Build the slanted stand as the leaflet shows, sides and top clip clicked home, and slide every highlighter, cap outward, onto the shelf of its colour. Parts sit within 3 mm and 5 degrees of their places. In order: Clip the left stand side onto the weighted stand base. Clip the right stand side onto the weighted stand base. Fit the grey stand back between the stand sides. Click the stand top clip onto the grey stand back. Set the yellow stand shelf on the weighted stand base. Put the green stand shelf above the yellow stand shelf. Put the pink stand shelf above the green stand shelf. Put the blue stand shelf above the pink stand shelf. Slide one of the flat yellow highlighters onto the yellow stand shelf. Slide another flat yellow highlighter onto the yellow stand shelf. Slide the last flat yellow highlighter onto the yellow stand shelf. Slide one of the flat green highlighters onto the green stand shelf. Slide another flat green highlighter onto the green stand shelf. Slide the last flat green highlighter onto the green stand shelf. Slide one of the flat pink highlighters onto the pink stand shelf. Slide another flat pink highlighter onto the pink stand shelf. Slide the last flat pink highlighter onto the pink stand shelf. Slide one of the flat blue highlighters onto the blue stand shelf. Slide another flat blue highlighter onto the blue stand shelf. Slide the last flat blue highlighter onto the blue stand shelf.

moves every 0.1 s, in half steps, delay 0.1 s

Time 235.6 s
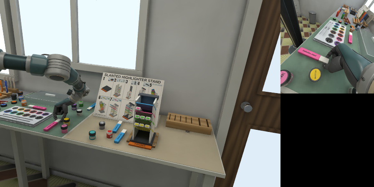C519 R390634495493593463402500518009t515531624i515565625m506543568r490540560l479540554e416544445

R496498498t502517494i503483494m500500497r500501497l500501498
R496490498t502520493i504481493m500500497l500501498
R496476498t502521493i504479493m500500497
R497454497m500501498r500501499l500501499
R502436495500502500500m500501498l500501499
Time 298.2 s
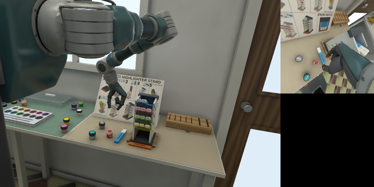C519 R475598468477596487593526527018t515524624i515570626m506544574r490540566l479539560e518498425

R517566516500556476500e452594518
R520566513500554476500e452602509
R516558507499544478500e456592500
R510546502498532484500
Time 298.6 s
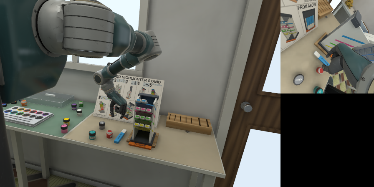C519 R479614473493599493598506482018t515524624i515570626m506544574r490540566l479539560e504521430

R504528500500518491500
R500510500502508496500
hold
hold
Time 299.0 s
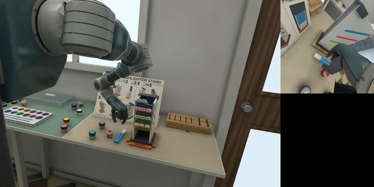C519 R481619473498600493595500470018t515524624i515570626m506544574r490540566l479539560e501526430

R513514506501498498500
R527532514501496498500
R530540516500496500500
R527538514500496500500
